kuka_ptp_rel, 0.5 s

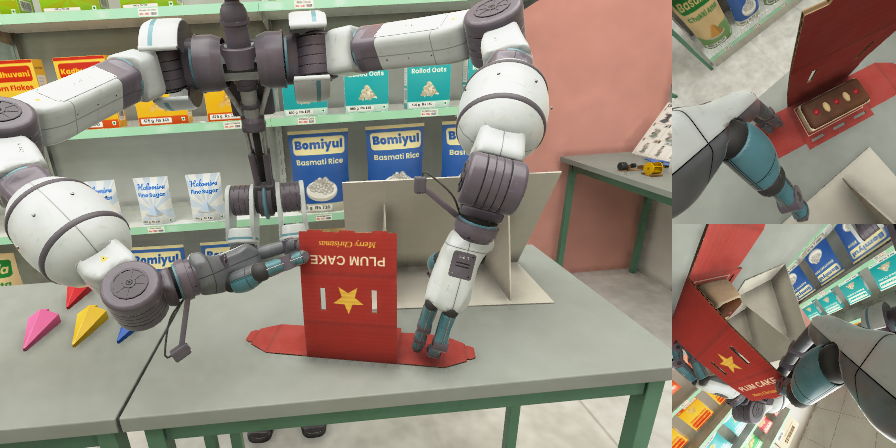R joints 96 26 -111 76 15 67 -52, 673 142 190, 21 94 27, -95 26 -17, 0, tips 22 49 151, 29 67 153, 7 68 152. L joints 117 53 -128 84 116 -54 5, 660 359 66, -61 -7 -79, -76 32 56, 119, tips 21 14 152, 30 -130 154, 6 -131 154. Torso joints 502. Base. Camera 1286 173 463, -94 4 -34, 7 100 -6

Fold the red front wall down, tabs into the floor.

R: PTP_REL {A1 3.32, A2 1.77, A3 -1.55, A4 6.14, A5 -7.80, A6 -9.07, A7 -8.38}
R: GRIP(0.4)
L: PTP_REL {A1 -0.03, A2 -0.04, A3 0.02, A4 -0.08, A5 0.04, A6 -0.03, A7 -0.04}
